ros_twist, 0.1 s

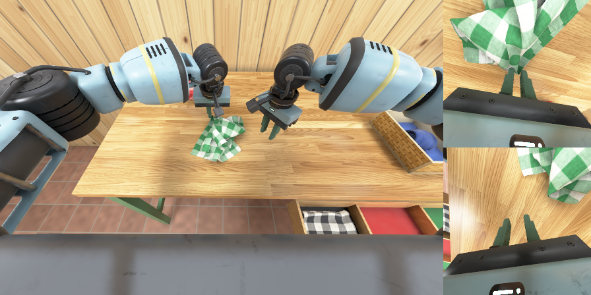R 520 -151 883, 0 0 -100, 82 58 0, 28. L 624 32 866, 24 1 -97, -3 100 1, 14. Base. Head 0 55. Camera 203 0 1249, 57 0 -82, 0 -100 0

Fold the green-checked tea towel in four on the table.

right_twist: {linear: {x: 0.000, y: 0.000, z: 0.000}, angular: {x: 0.00, y: 0.00, z: 0.00}}
right_gripper: {position: 0.028}
left_twist: {linear: {x: 0.004, y: 0.002, z: 0.000}, angular: {x: 0.00, y: 0.03, z: 0.00}}
left_gripper: {position: 0.027}
cmd_vel: {linear: {x: 0.000, y: 0.000}, angular: {z: 0.00}}
head: {pan: 0.00, tilt: 0.00}
